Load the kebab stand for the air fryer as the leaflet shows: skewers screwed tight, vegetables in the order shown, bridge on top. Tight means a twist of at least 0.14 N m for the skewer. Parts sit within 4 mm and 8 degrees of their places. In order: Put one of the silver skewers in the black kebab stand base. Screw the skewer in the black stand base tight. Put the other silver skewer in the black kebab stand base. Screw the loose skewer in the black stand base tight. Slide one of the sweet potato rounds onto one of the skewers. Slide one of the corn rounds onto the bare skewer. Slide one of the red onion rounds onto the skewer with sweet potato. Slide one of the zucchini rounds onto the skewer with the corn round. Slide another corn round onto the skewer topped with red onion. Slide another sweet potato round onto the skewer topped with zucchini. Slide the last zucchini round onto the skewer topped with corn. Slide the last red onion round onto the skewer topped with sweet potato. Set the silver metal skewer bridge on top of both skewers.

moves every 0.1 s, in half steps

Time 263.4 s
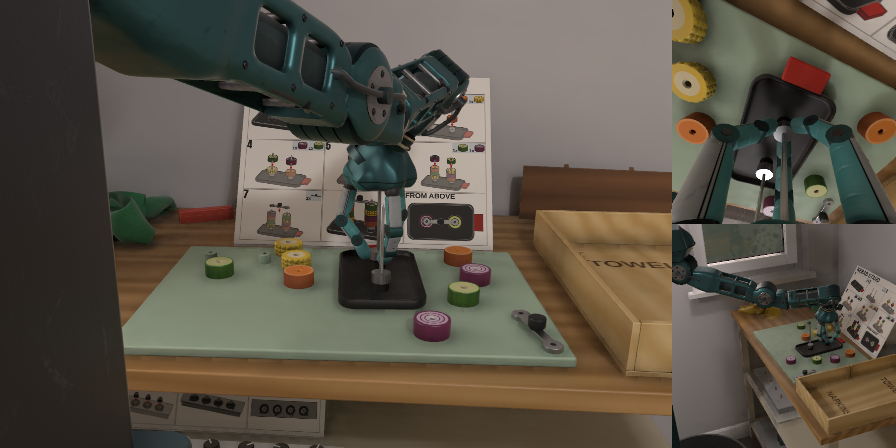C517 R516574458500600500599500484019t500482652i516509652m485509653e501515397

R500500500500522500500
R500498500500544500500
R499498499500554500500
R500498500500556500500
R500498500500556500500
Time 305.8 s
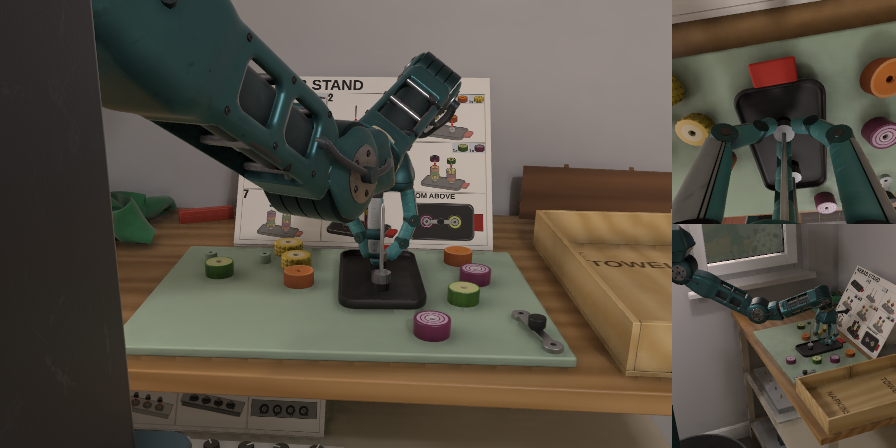C517 R516574458500600500574500433019t500482652i516509652m485509652e497531390

R500496500500522500500t500510496i485490492m514493493
R500496500500522500500t500511495i484490491m515492492
R500498500500522500500t500510495i485490491m514492492
R500498500500522500500t500511495
R500498500501522499500
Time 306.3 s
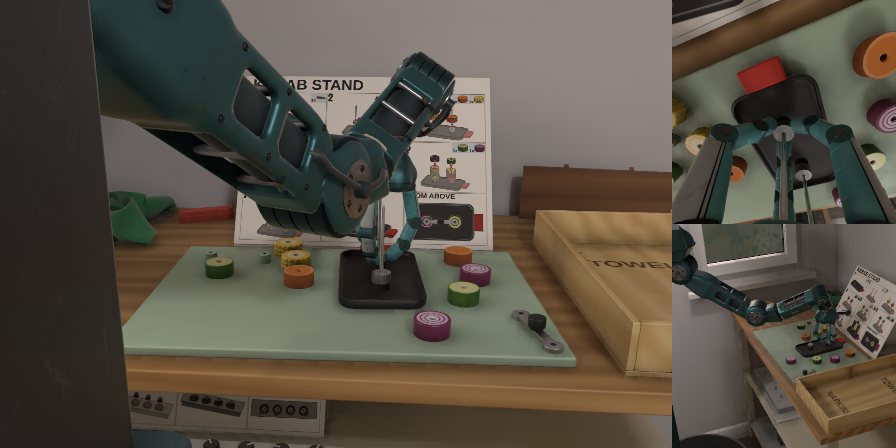C517 R516574457500600499560500420019t500481652i516509652m485509652e495535388

R500498500501522499500
R500498500500522500500
R500498500500522500500
R499498499500522500500
R499498499500522500500
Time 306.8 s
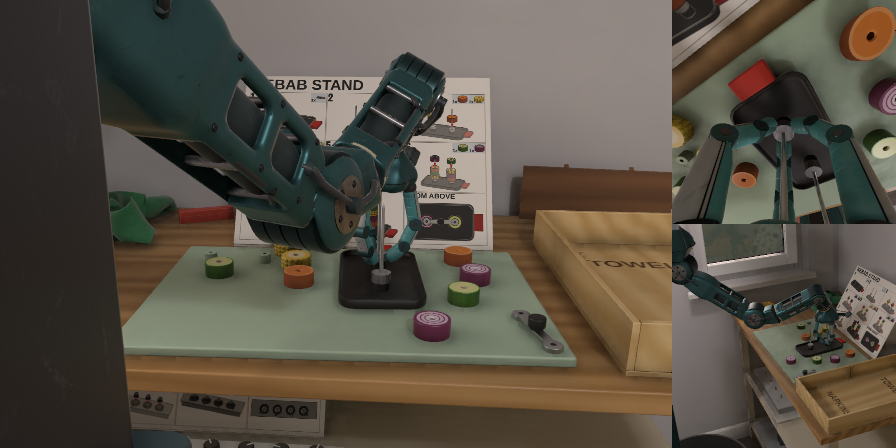C517 R516574457500600500543500410019t500482652i516509652m485509652e493538386

R500498500500522500500
R500498500500522500500
R500498500500522500500
R500498500500522500500
R500498500500522500500
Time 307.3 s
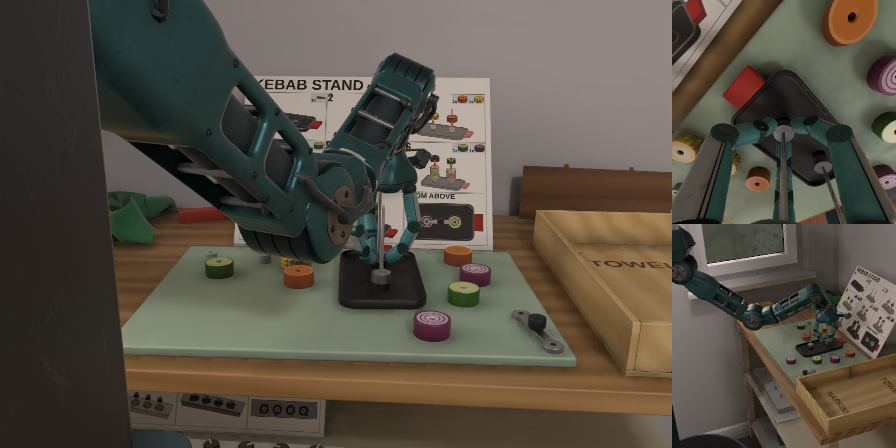C517 R516574457500600500524500403019t500482652i516509652m485509652e492540386

R500498500500522500500i485490492
R500498500501522499500
R500498500501522499500
R500498500500522500500
R500498500500522500500
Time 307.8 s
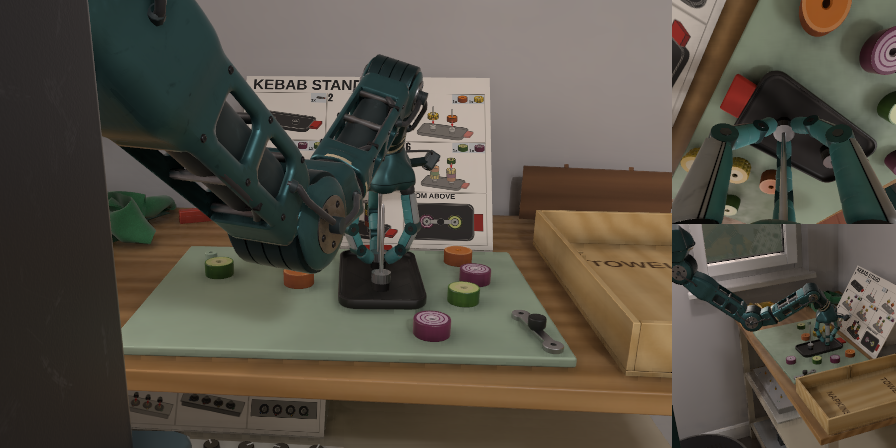C517 R516574457500600500505500400019t500482652i516509653m485509652e490542385

R500498500500522500500
R500498500500522500500
R500498500500522500500
R500498500500520500500i485490492
R500498500500512500500i485490492
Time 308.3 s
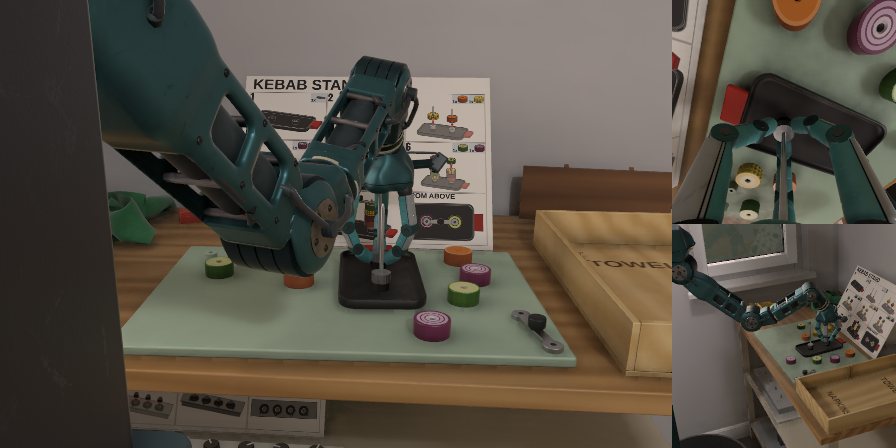C517 R516574457500600500486500401019t500482652i516509653m485509652e488543385

Ri485490492
Ri485490492
Ri485490492
Rt500508496i489492494m511494494
Rt500503499i496497498m504498498
Rt500499500i501500500m499500500
Rt500499500
R500498500t500498500i501501500m499501500
Rt500498500i502501500m498501500
Rt500498500
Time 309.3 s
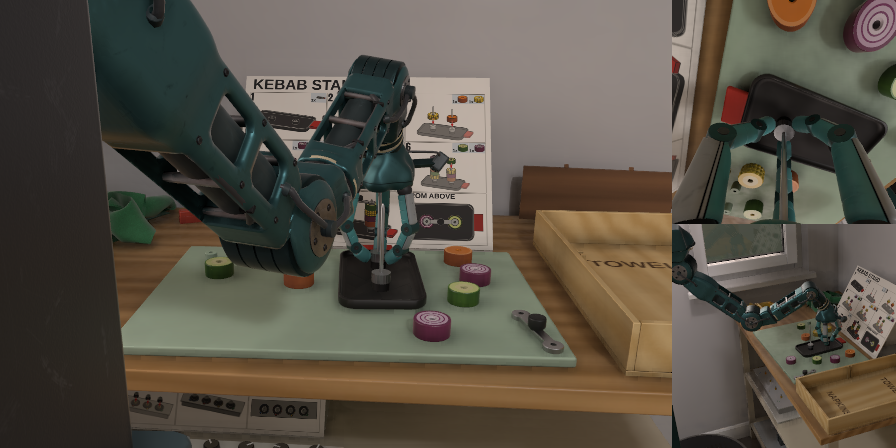C517 R516574458500600500484500401026t500478652i518511653m482510652e488542385

Rt500500499
Rt500499500i502501500m498501500
hold
R500500500500496500500
R500500500499472499500
R500500500499444499500
R500500500500430500500
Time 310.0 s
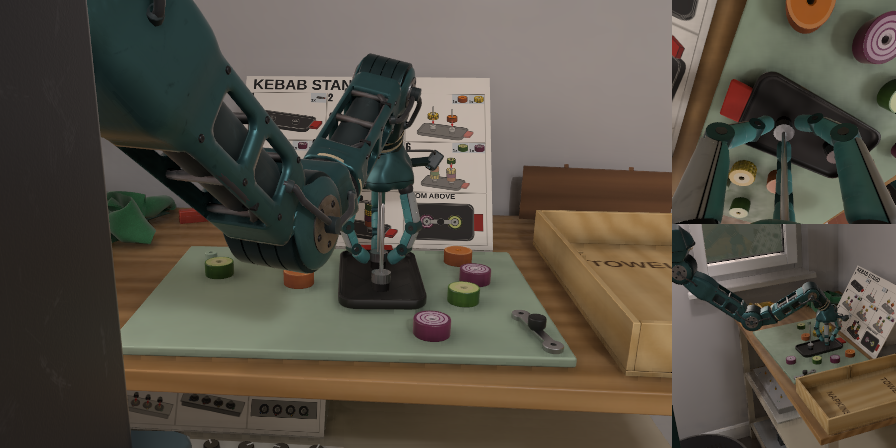C517 R516574458500600499503499400029t500477652i520512653m480512653e489541385

R500500500501428501500i500500499
R503500500501426501500
R500500500500426500500
R500500500500426500500
R500500500499426501500
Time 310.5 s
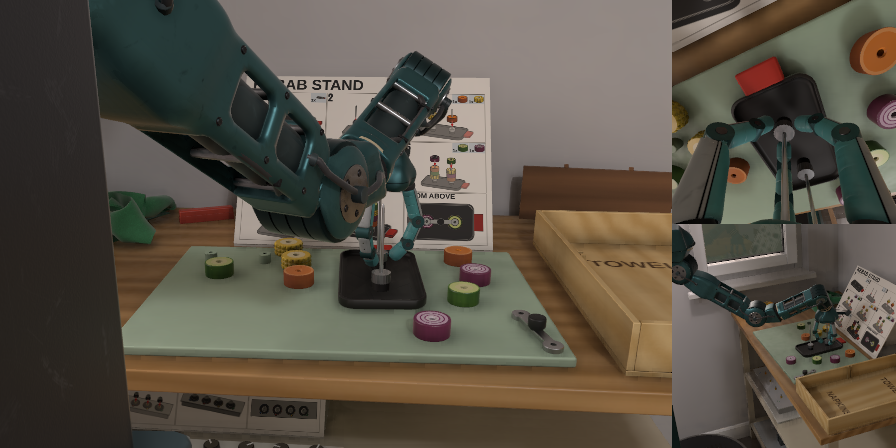C517 R516574458501600500563499423029t500477652i520512652m480512653e495534388

R500498500499428501500
R501498501500428500500
R501500501500426500500
R500500500500430500500
R499498499501456501500
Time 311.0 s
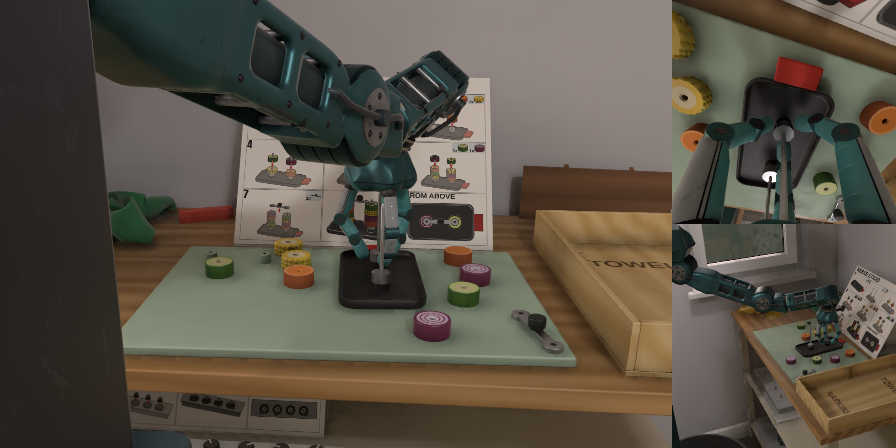C517 R516574458501600500597499476029t500477652i520512652m480512653e500517396

hold
R501500499500498500500
hold
hold
hold
hold
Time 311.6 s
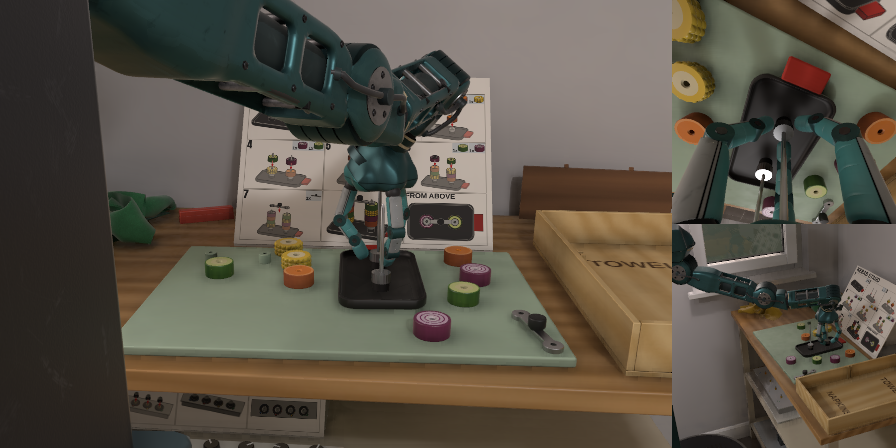C517 R516574458500600500599500484029t500477652i520512652m480512653e501515397

Rt500504500i496498500m504497500
hold
Rt500504500m505497500
Rt500499500i496498500m505497500
Rt500501500i499500500m501499499
Rt500507497i492495496m509495495
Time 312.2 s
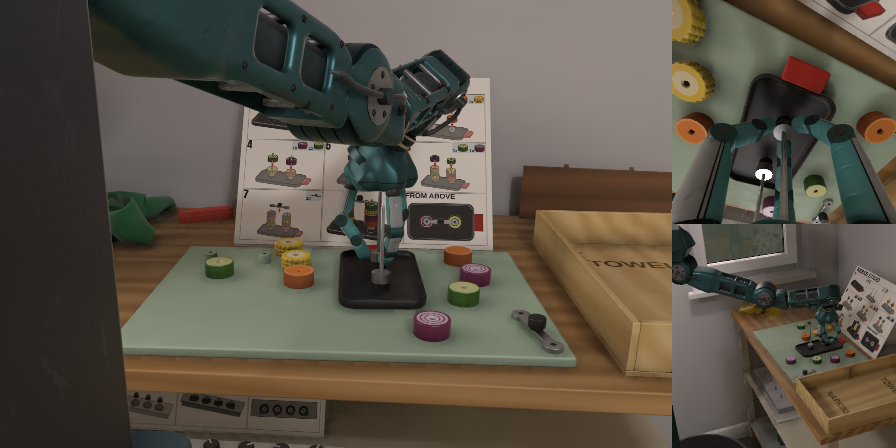C517 R516574458500600500599500483022t500480653i517510653m484509653e501515397

Rt500514494i485491491m516491490
Rt500518491i479488487m521487486
Rt500514493i483490490m518490489
Rt500511495i487492493m514492492
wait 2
R499498501500508500500
R499498501500518500500
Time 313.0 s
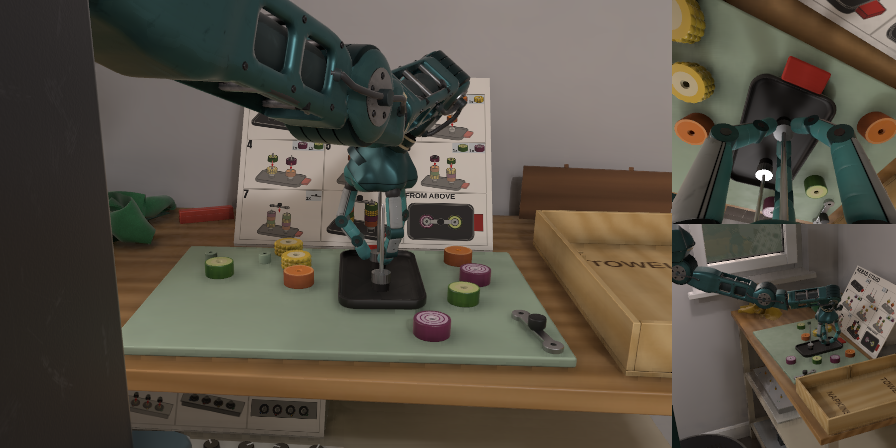C517 R516574458500600500598500482019t500482652i516509652m485509652e501516397

R500498500500522500500
R500498500500522500500t500513494i485491491m516490491
R499498501500522500500t500511495i487492493m514491493
R499498501500522500500i487492493
R500498500500522500500t500512494i486491492m516490491
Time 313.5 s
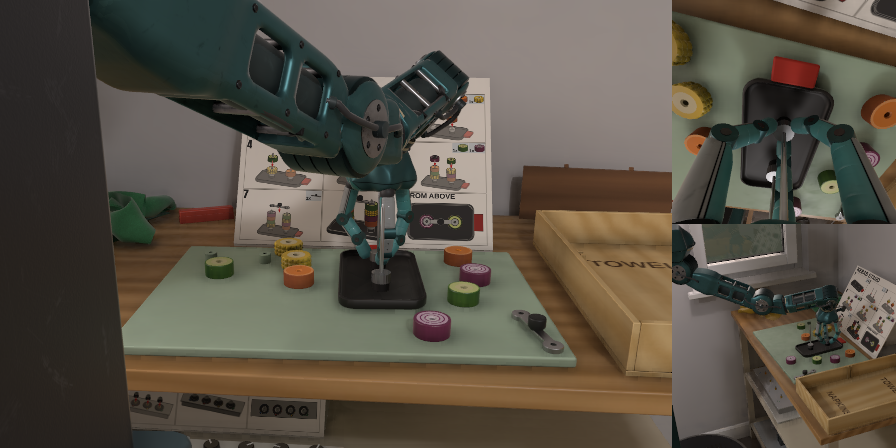C517 R516574458500600500593500463019t500482652i516509652m485509652e499522394

R499498501500522500500t500514493i483490490m518489489
R499500501500522500500t500511495i487492493m514491492
R499500501500522500500t500512494i486491492m515490491
R500500500501522499500t500514494i484490491m517489490
R500500500501522499500t500515493i482489489m519488488
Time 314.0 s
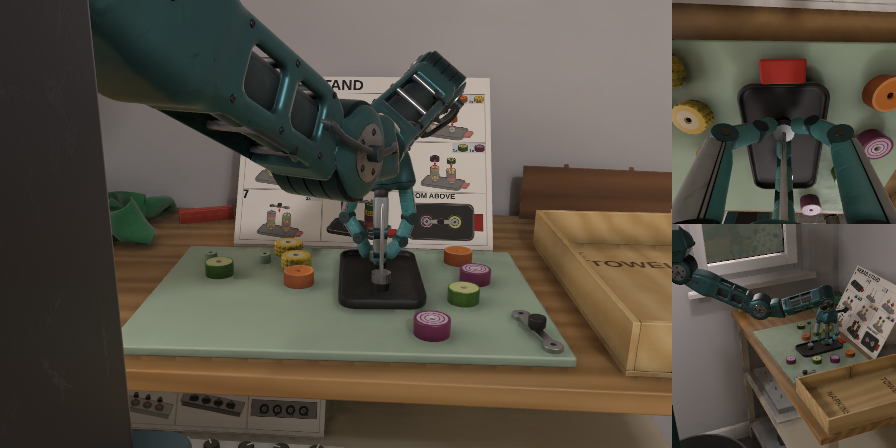C517 R516574458500600500584500445019t500482652i516509652m485509652e498528392

R499500501500522500500t500514494i484490491m517489490
R499500501500522500500t500511495i487492493m514491492
R500500500500522500500t500513494i485490491m516490491
R500500500500522500500t500514493i482489490m518489489
R500500500500522500500t500513494i485490491m516490491
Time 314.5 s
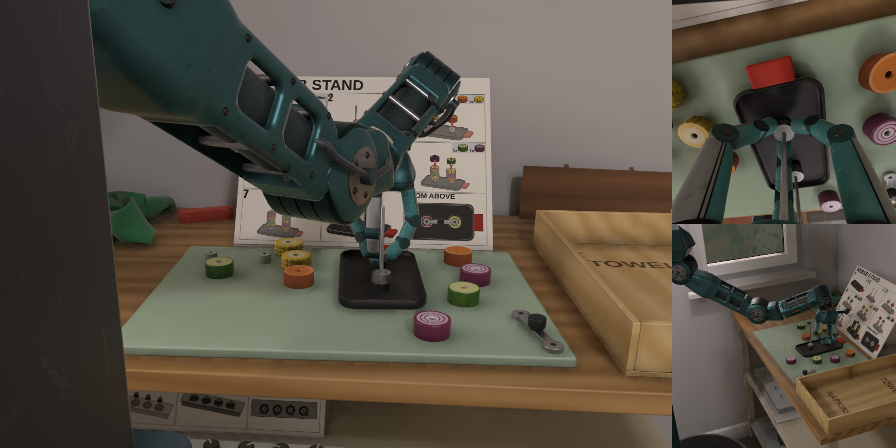C517 R516574458500600500571500430019t500482652i516509652m485509652e497532389

R499500501500522500500t500511495i487491493m514491492
R499500501500522500500i487491493m514491492
R499500501500522500500i487491493m514491492
R500500500500522500500t500513494i484490491m516490491
R500500500500522500500t500511495i486491492m514491492
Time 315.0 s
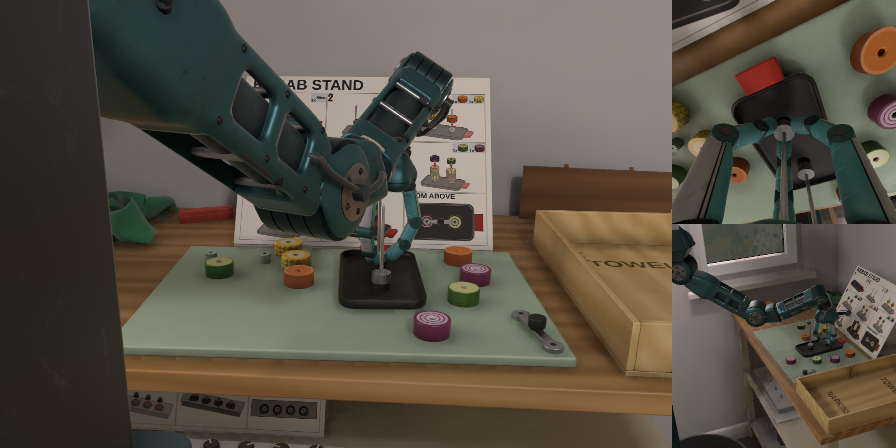C517 R516574458500600500556500417019t500482652i516509652m485509652e495535388

R500500500500522500500t500513494i484490491m516490491
R500500500500522500500t500511495i487491493m514491492
R500498500501520499500i487491493m514491492
R500498500501520499500i487491493m514491492
R500500500500522500500
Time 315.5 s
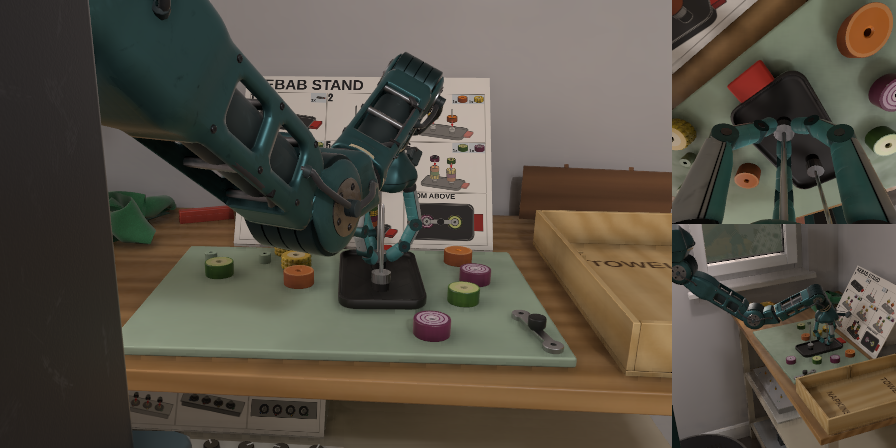C517 R516574457500600500542500409019t500482652i516509652m485509652e493538386

R500500500500522500500
R500500500500522500500
R500500500500522500500
R500500500500522500500
R500500500499522499500
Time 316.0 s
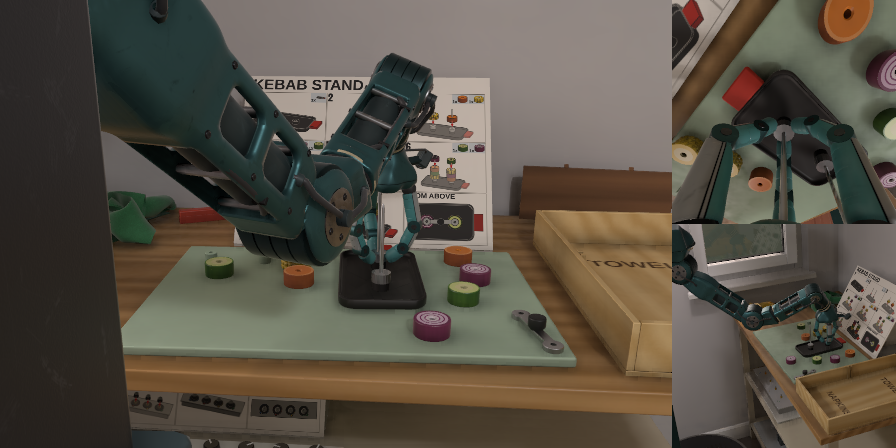C517 R516574457500600500521500402019t500482652i516509652m485509652e491540385

R500500500499522499500
R500500500500522500500i487491492m514491492
R500500500500522500500
R500500500500522500500
R500500500500522500500
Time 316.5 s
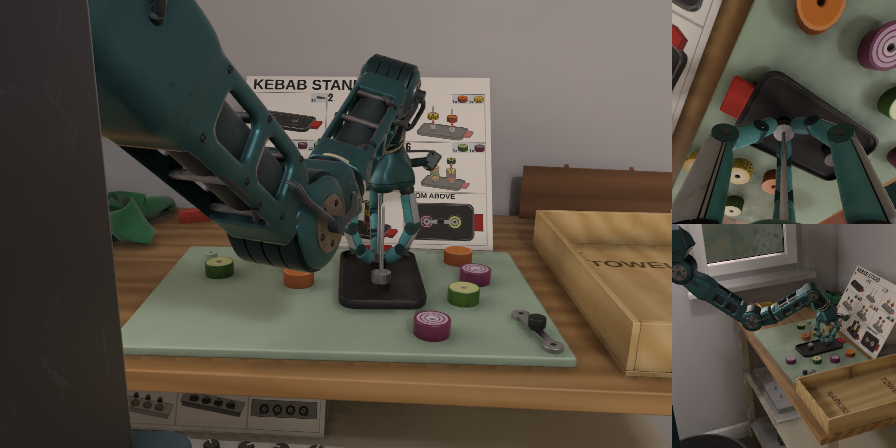C517 R516574457500600500501500400019t500482652i516509652m485509652e489542385

R500500500500522500500i487491492m514491492
R500500500500522500500i487491493
R500500500500520500500i487491493
R500500500500514500500i487491493
Ri487491493
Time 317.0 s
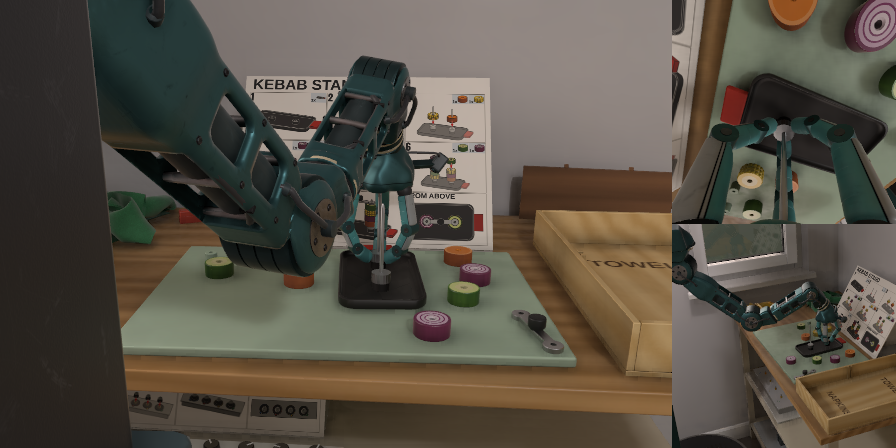C517 R516574457499600500484500401019t500482652i516509652m485509652e488542385

Ri487491492m514491492
Ri487491492m514491492
Ri487491493
Ri487491493
Ri487491493
Ri487491493
Ri487491493
Ri487491493m514491493
Ri487491493m514491493
Ri487491492m514491492
Rt500506498i493495497m507495497
Rt500501500i499500500m500500499
Rt500499500i501500500m499500500
R500502500t500499500i501501500m499501500
Rt500498500i502501500m499501500
Rm498501500
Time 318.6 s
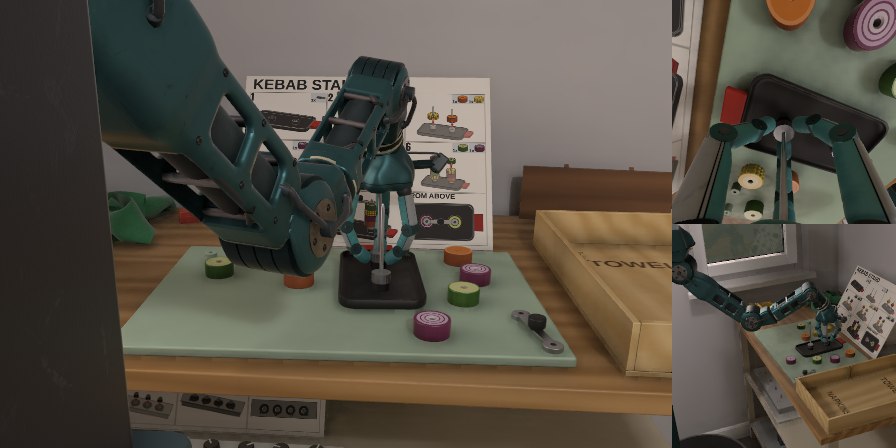C517 R516574457499600500483500401025t500479653i518511652m482510653e488542385

Rt500498499
Rm498501500
Rt500499500m498501500
Ri501501500
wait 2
R500498497500484500500
R500498497500456500500
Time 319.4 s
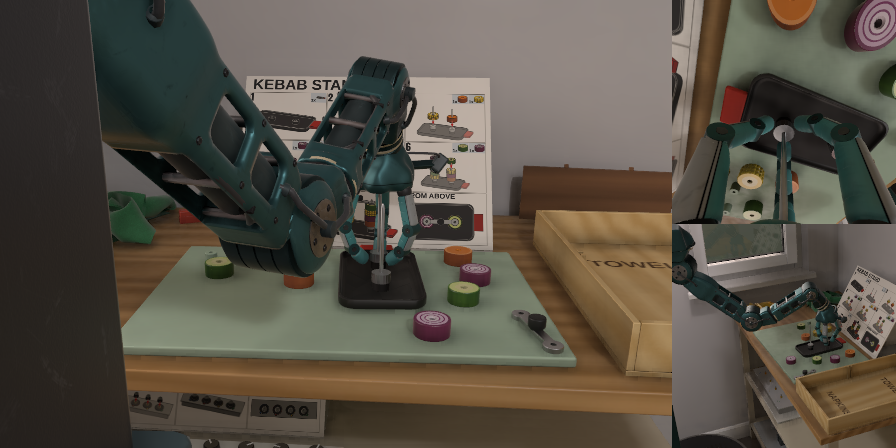C517 R516574457500600500487500401029t500477652i520511652m480512653e488542385

R501498499500434500500
R501500501500428500500
R500500500500428500500
R499500501500426500500t500499500
R500500500500426500500
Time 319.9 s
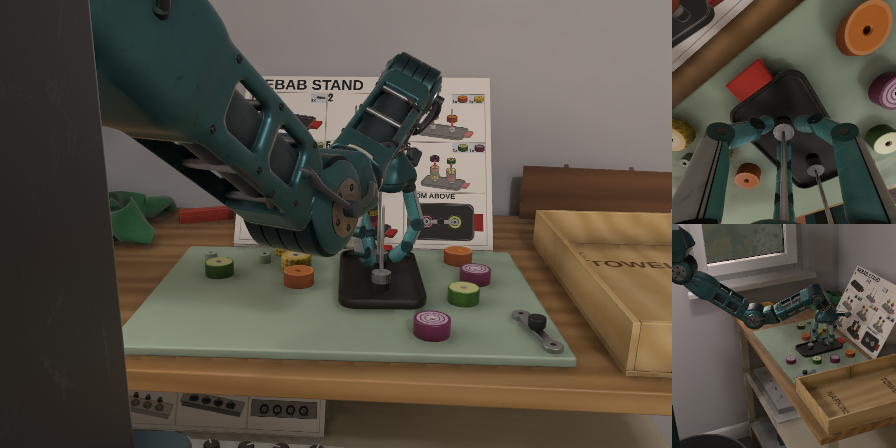C517 R516574457500600499547499412029t500477652i520511652m480512653e494537387

R503500500501426501500
R500500500501428501500
R500500500500428500500
R500500500500426500500
R501500501500426500500
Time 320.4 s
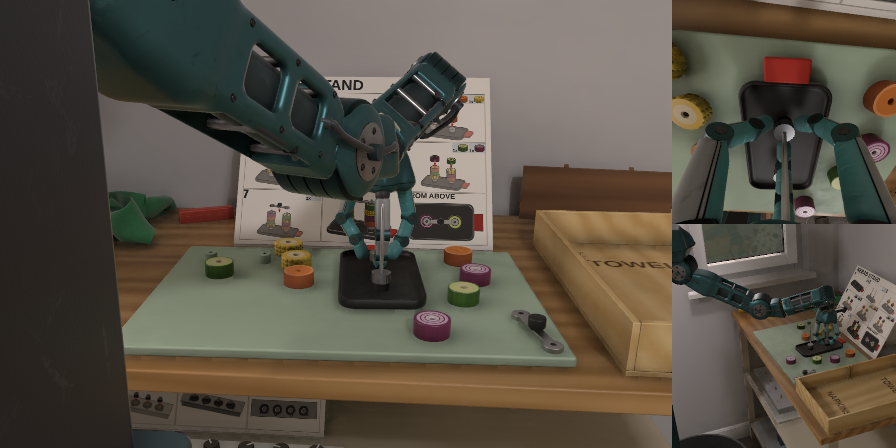C517 R516574457501600500591500459030t500476652i520511652m480512653e499525393

R500498500499442501500
R500498500499470501500
R499500499500492500500
hold
hold
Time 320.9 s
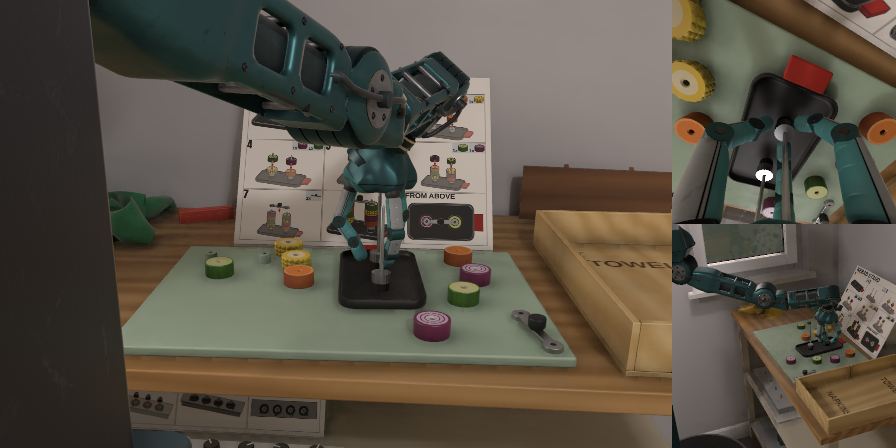C517 R516574457500600500599500484030t500476652i520511652m480512653e500516397

hold
Rt500505500i496498500m505497500
hold
Rt500505500i496498500m505497500
Rt500505500i501500500m505497500
R500500500t500503499i495497498m504497498
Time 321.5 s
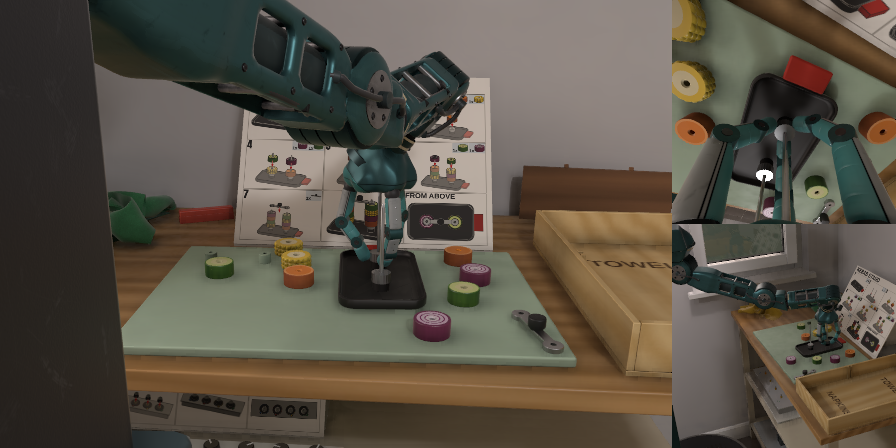C517 R516574457500600500599500483022t500481653i519511653m485509653e500516397

Rt500509495i487492493m512493493
Rt500512493i482490490m516491490
Ri484490491
Rt500511495
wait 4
R500496500
hold
hold
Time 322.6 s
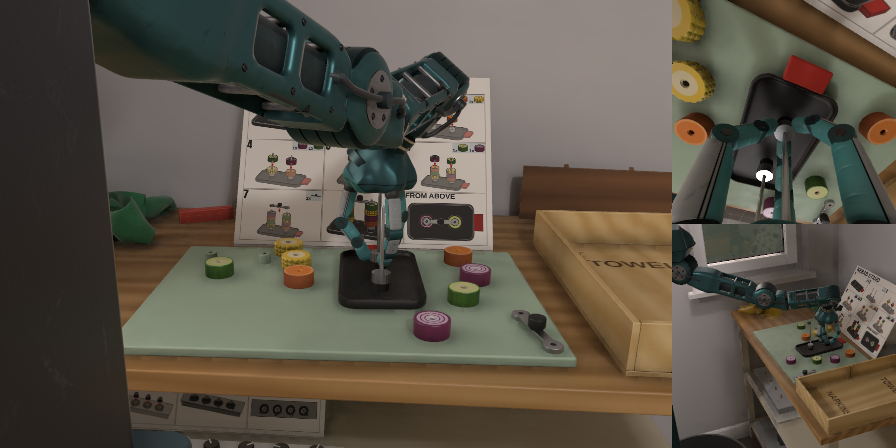C517 R516574457500600500599500483019t500482652i517510652m486508652e500516397

R500496500500508500500
R499496501500516500500
R499496501500522500500
R500496500500522500500
R500496500500522500500t500512495m516492491
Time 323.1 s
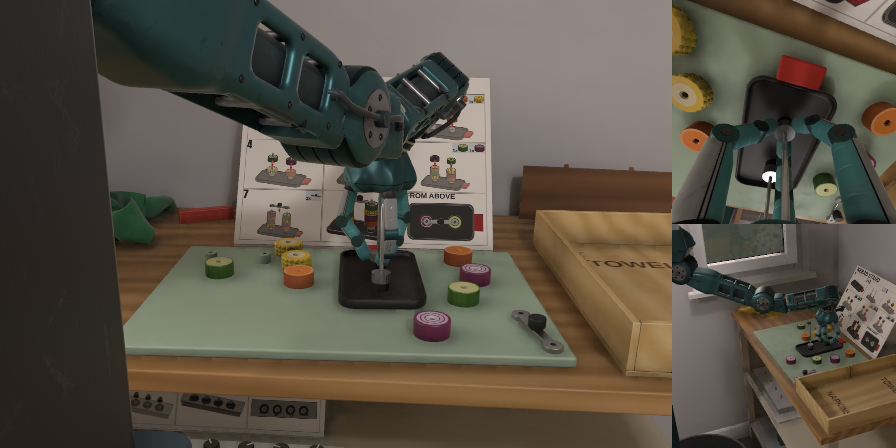C517 R516574457500600499596500471019t500482652i517510652m486508652e500520395

R500496500500522500500t500511495i485491492m515492492
R500498500501522499500i485491492
R500498500501522499500m515492491
R500498500500522500500
R500498500500522500500i485491492m515492491
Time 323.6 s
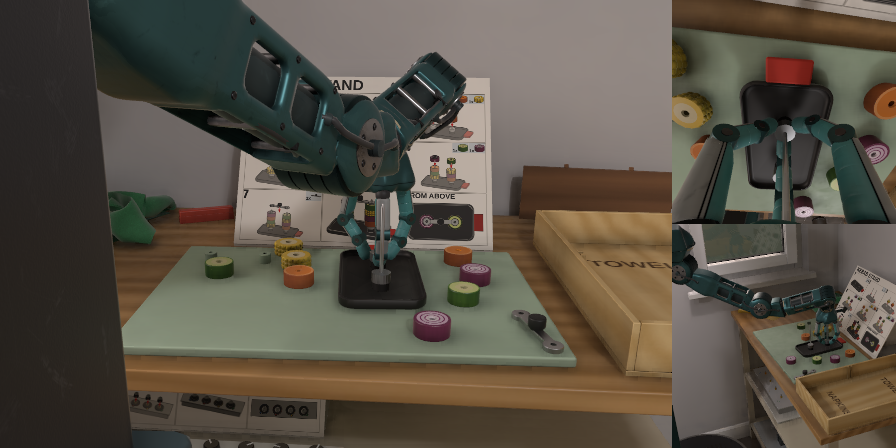C517 R516574457500600500588500453019t500482652i517510652m486508652e498526392

R500498500500522500500i485491492m515492491
R500498500500522500500i485491492m515492491
R500498500500522500500i485491492m515492492
R499496499501522499500i485491492m515492491
R500496500501522499500i485491492m515492491
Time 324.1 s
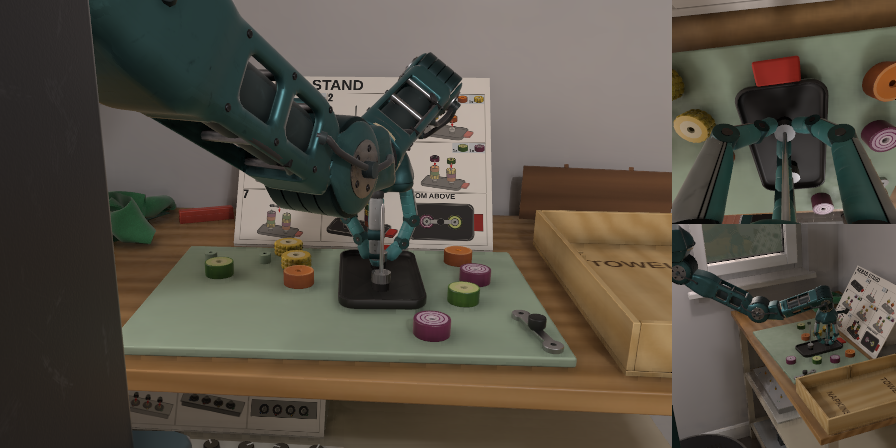C517 R516574457500600500577500436019t500482652i517510652m486508652e497531390

R500498500500522500500i485491492m515492492
R501496499500522500500
R501496499500522500500
R501496499500522500500
R501496499500522500500i485491492m515493491
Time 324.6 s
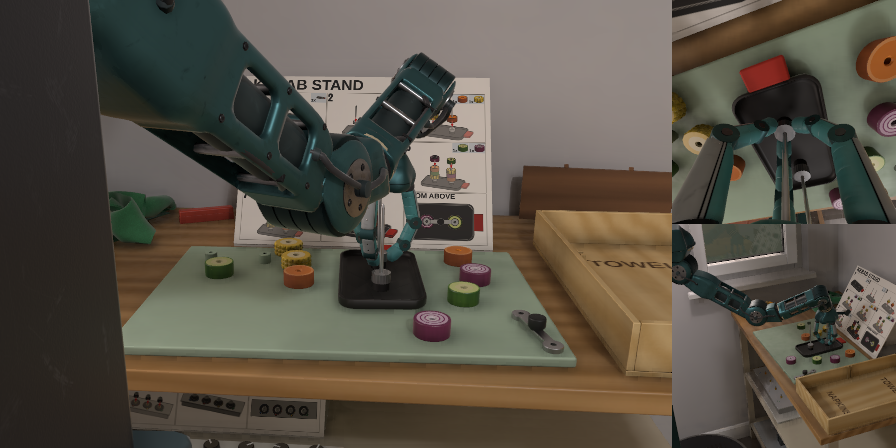C517 R516574457500600500563500422019t500482652i517510652m486508652e496534388

R501496499500522500500i485491492m515492491
R500496497500522500500t500512494i484490491m516492490
R499496499501522499500t500514493i482489490m518491489
R500496500501522499500t500515492i480488488m520490487
R500496500500522500500t500513493i482489490m518491489
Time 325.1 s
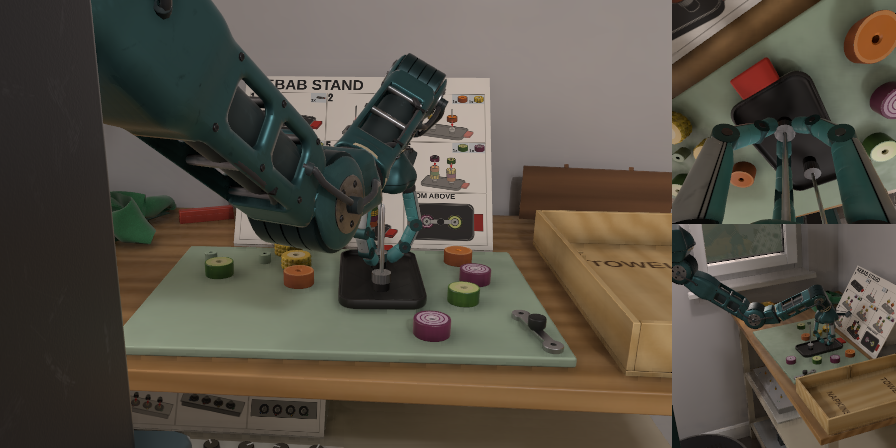C517 R516574457500600500547500412019t500483652i517510652m486508652e494538387

R500496500500522500500t500515493i480488489m520490488
R501496499500522500500t500516492i479487488m521489487
R501496499500522500500m521489487
R501496499500518500500m521489487
R501496499500512500500m521489487
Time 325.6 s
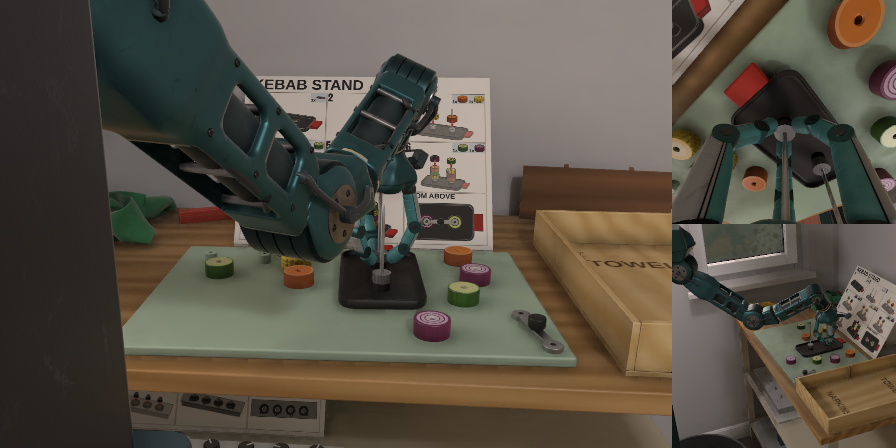C517 R516574457500600500530500405019t500483652i517510652m486508652e492539386

R501496499500508500500m521489487
R499498499500498500500m521490487
Rm521490487
Ri479487487m521490487
Ri479487487m521490487
Rm521490487
R500500500t500522488i472483481m528486481
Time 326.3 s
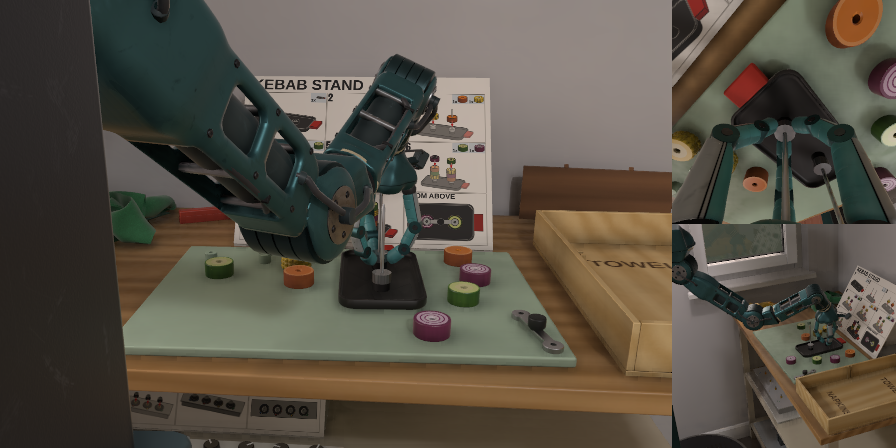C517 R516575457500600500529500404018t500483652i517510652m486508652e492539386

R500502500t500523487i471482479m529485479
R499506499i470482478m530484478
R499510499t500523486m530485478
R499512499m530485478
R499512499500504500500i470482479m530485479
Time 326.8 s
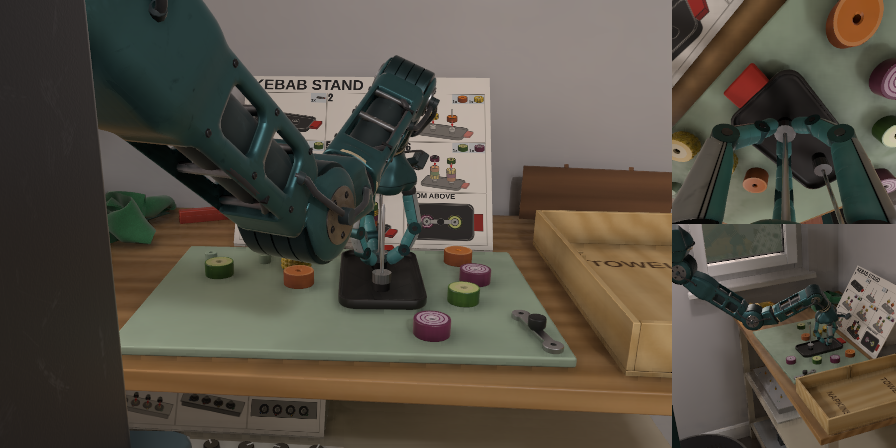C517 R516575457500600500529500404018t500483651i517510652m486508652e492540386

R501512499499506501500i471482479m530485478
R500510500499508501500i471482479m530485478
Ri471482479m530485478
R499512499i471482479m530485478
Ri471482479m530485478
R499510499497502500500i471482479m530485478
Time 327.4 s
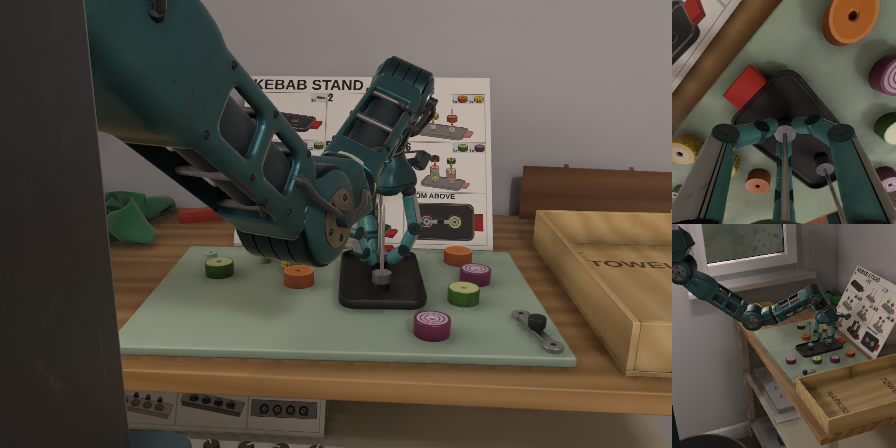C517 R516575457500600501526501403018t500483651i517510652m486508651e491540385

Ri471482479m530485479
Rt501523487i471482479m530485479
R500510497499502501500i471482479m530485479
Ri471482479m530485479
Rt501523487i471482479m530485479
Rt501523487i471482479m530485479
Rt501523487i471482479m530486479
Rt501523487i471482479m530486479
Rt501523487i471482479m530486479
Rt501523487i471482479m530486479
Rt501523487i471482479m530486479
Rt501523487i471482479m530486479
Rt501523487i471482479m530486479
Rt501523487i471482479m530486479
Rt501523487i471482479m530486479
Rt501523487i471482479m530486479
Rt501523487i471482479m530486479
R501500501500500500500t501523487i471482479m530486479
Rt501523487i471482479m530486479
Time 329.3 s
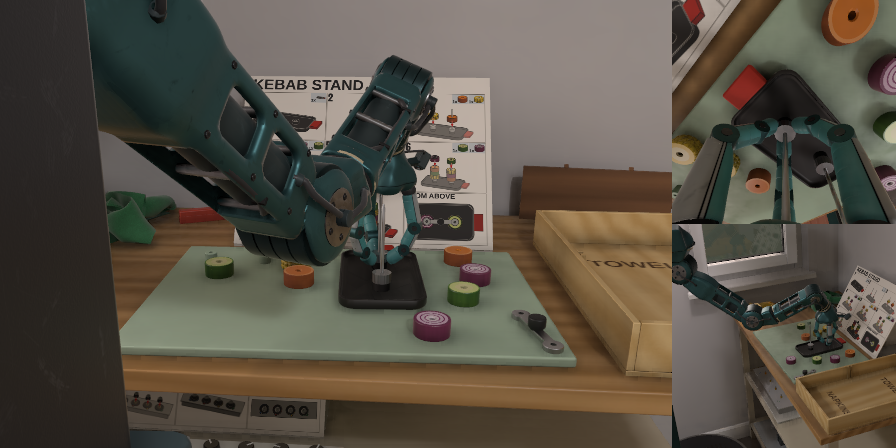C517 R516575457500600500526500403018t500483651i516510652m486508652e491540385

Rt501523487i470482479m530486479
R500502500t501522487i470482479m530486479
R500500500500500500500t501523487i470482479m530486479
Rt501523487i471482479m530486479
Rt501523487i470482479m530486479
Rt501523487i470482479m530486479
Rt501520490i474484483m526488483
Rt500508496i488493494m512495494
Rt500499500i500500501m500500501
Ri501500500m499500500
Rt500499500i501501500m499501500
Rt500499499i501501499m499501499
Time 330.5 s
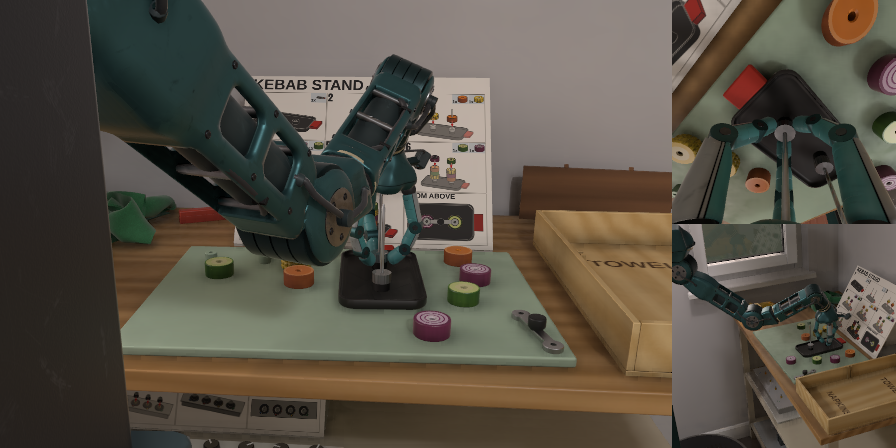C517 R516574457500600500526500403023t500481652i519511653m484509652e492540385

Rt500496499i503502499m496502499
Rt500494500i504502500m494503500
Rt500496501
Rt500498501i501501500
hold
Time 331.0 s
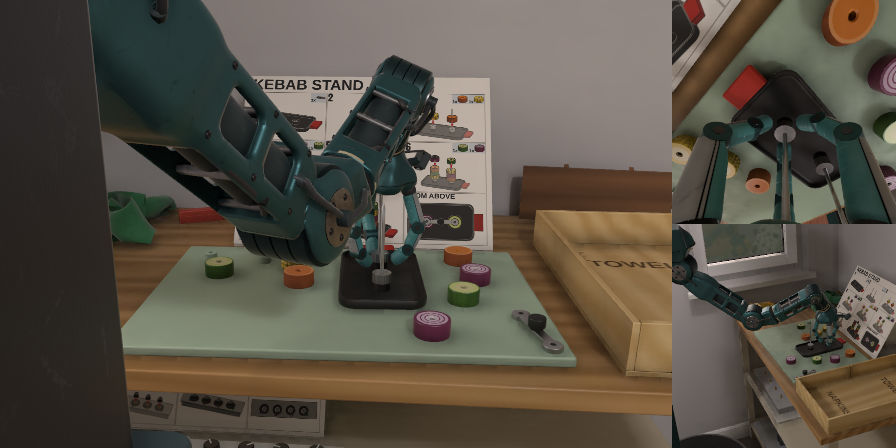C517 R516575457500600500526500403034t500475652i522513652m478513652e491540385

hold
R500496500500502500500t500495500i504502500m496503500
R501492499500504500500t500491500i508504500m492505500
R501478499m493504500
R500462500500502500500
R499448501500504500500
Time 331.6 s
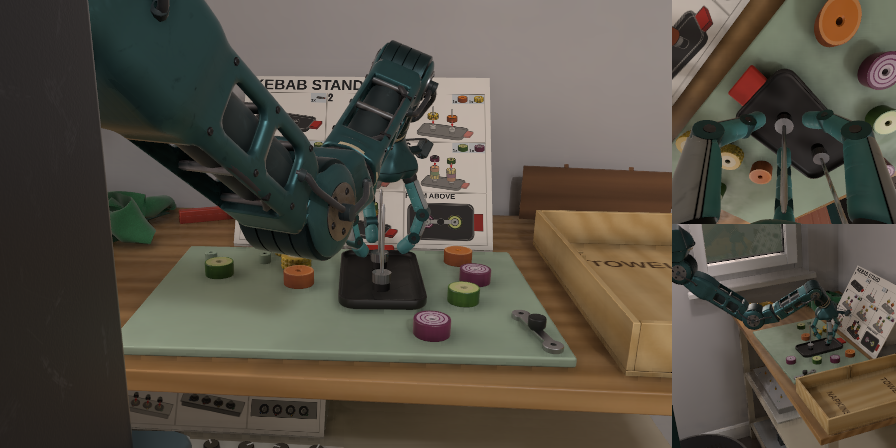C517 R516569457500600500523500403051t500466652i529517652m471517652e492539386

R497442500
R500438500499504501500
R500436500
R501434501500504500500
R501436501500504500500
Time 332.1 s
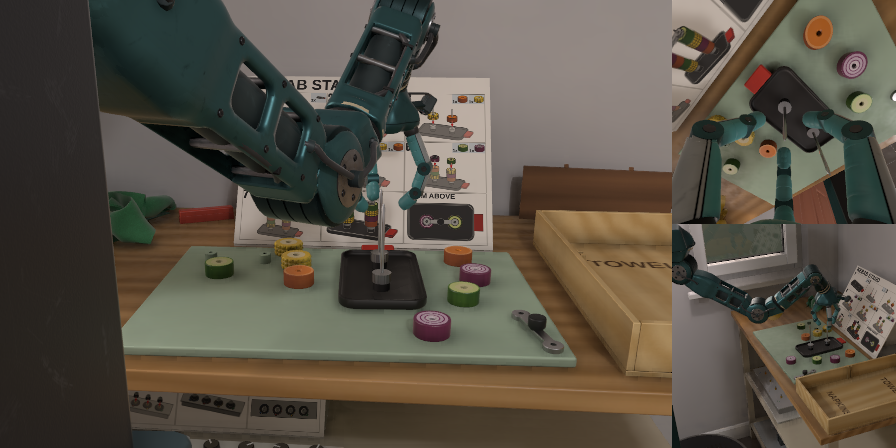C517 R516553458500600500520500402051t500466652i530517652m470517652e494532390

R510440504500506500500
R520448508499510499500
R535470513499516499500
R551490517500522500500
R561502518500524500500
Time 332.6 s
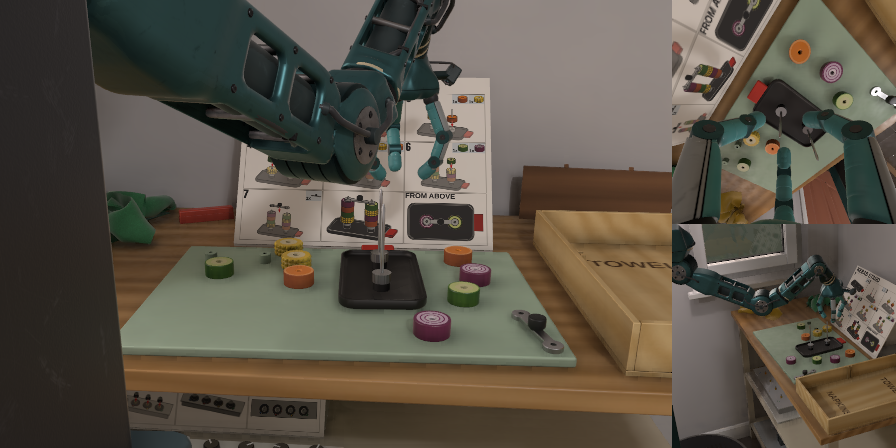C517 R524544460500600500507500400051t500466652i530517652m470517652e498523394

R562504520500524500500
R558514518500522500500
R554524517501520499500
R545538514501518499500
R540546514501516499500
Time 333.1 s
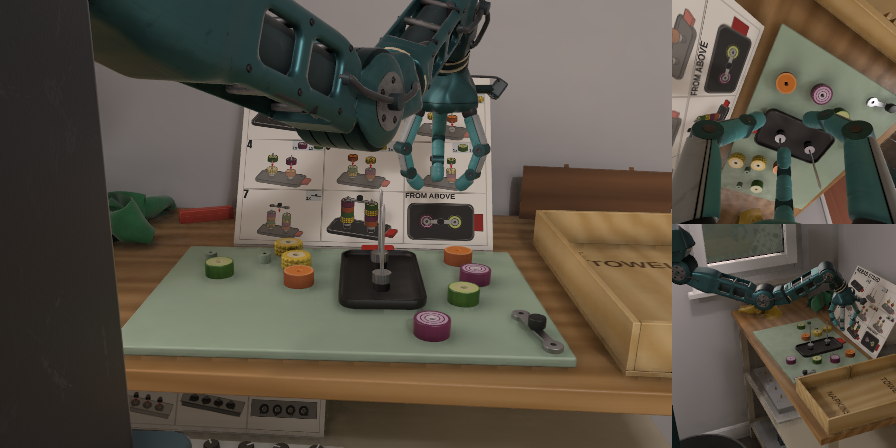C517 R538550465499600499489499401051t500466652i530517652m470517652e503516395

R535552513501514499500
R533552513501514499500
R527554510501512499500
R520556508501510499500
R511552506501506499500
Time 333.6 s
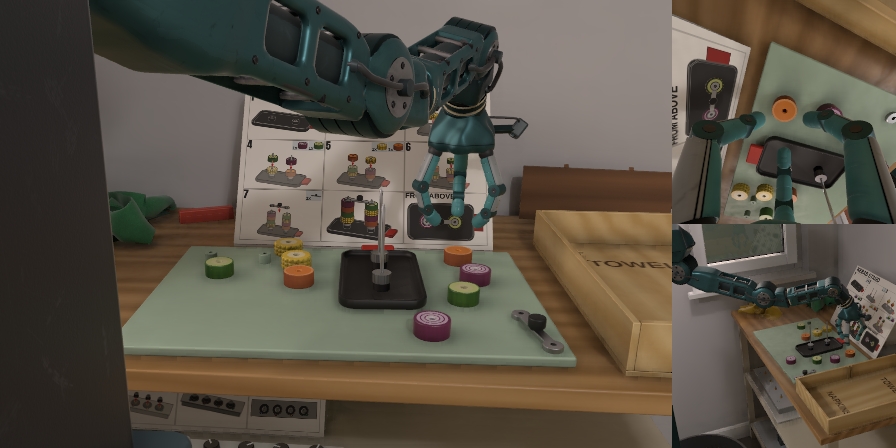C517 R545565467500600499478499402051t500466652i530517652m470517652e505513395

R504544504501504499500
R501534501
R500526500
hold
R500504500
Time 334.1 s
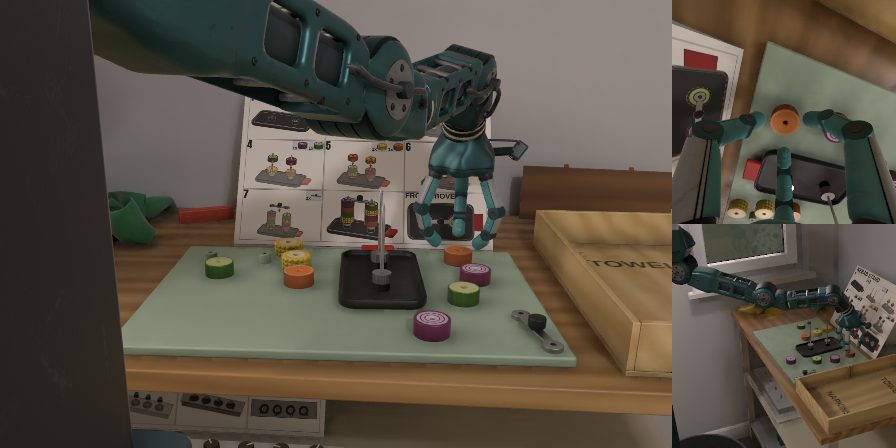C517 R545571467500600500477500403051t500466652i530517652m470517652e505513395

R500500500
hold
hold
hold
R500504500
R500508500
